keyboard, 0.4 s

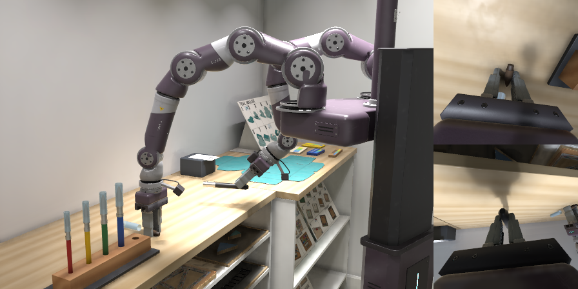R 81 453 1564, -70 71 11, -16 0 -99, 16. L -187 523 1306, 0 100 0, -50 0 -87, 27. Base. Camera 1396, 0 20 98, 100 0 0

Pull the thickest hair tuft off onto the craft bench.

R> x16 L> r10 s1
